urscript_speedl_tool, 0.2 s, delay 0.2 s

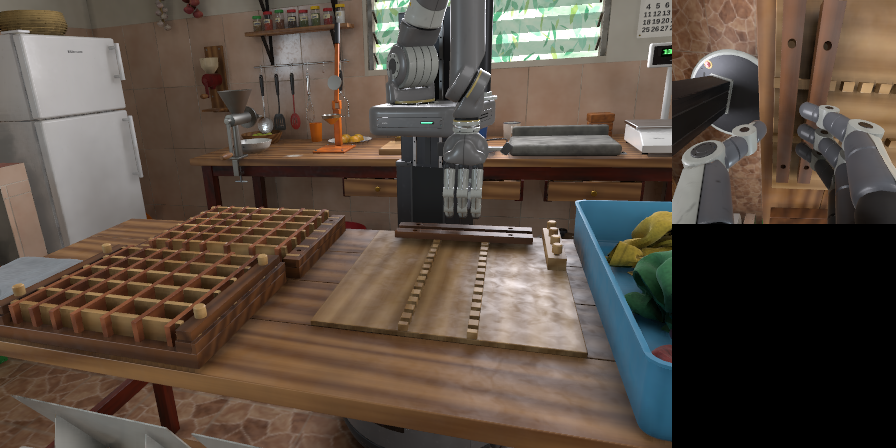R 287 330 1119, -1 100 0, -32 0 -95, 40, tips 0 -35 176, 30 28 178, 0 28 178, -30 28 178. Base. Camera 418, -2 30 95, 100 6 0

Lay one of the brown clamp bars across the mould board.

speedl(in_tool([0.002, -0.002, 0.006, 0.00, 0.00, 0.00]), a=5)
rq_move(195)
set_thumb([0.000, -0.012, 0.002])
set_index([0.000, 0.017, 0.000])
set_middle([0.000, 0.016, 0.000])
set_ring([0.000, 0.017, 0.000])
set_base([0.000, 0.000, 0.00])
